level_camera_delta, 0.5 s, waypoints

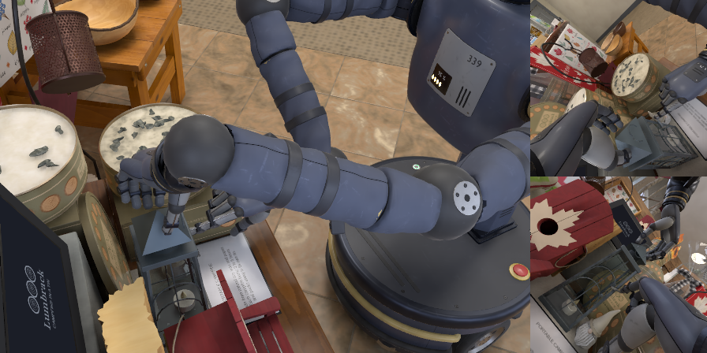R -69 717 565, -70 71 -9, -59 -64 -49, 69, tips 15 -10 124, 16 104 124, 7 44 74, -10 40 66, -22 39 60. L -131 564 475, -19 98 -10, 45 0 -89, 36, tips 15 -21 125, 21 -72 126, 4 -72 125, -12 -73 122, -28 -75 109. Camera 1302, 2 72 70, 100 -2 0

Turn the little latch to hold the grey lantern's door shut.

R504501506500500500499t500501500i500500500m500500499l500500500 L499506499500500499485t502497499i500502500m500501500r500500500l500500500
